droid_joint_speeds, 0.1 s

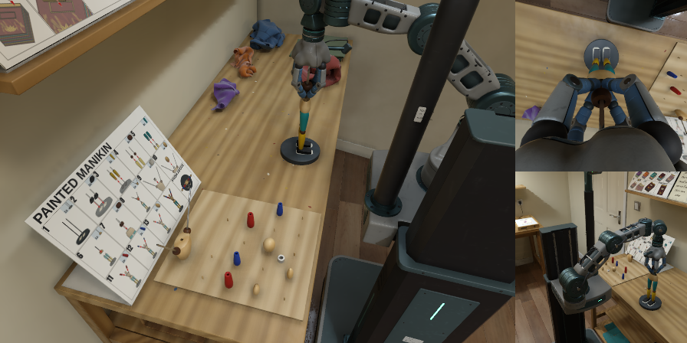R joints 24 -115 45 45 35 90 -91, 249 415 244, 0 0 -100, -83 55 0, 11, tips 0 -14 158, 14 0 158, 0 16 158, -17 0 157. Torso joints 595. Base. Camera -670 307 758, 70 20 -68, 28 -96 0

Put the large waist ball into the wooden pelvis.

[0.00, 0.00, 0.00, 0.00, 0.00, 0.00, 0.00, 0.91, 0.000, -0.099, 0.008, 0.107, 0.000, -0.001, 0.000, 0.027, 0.000, -0.077, 0.000, -0.001, 0.000, 0.000, 0.000, 0.00]
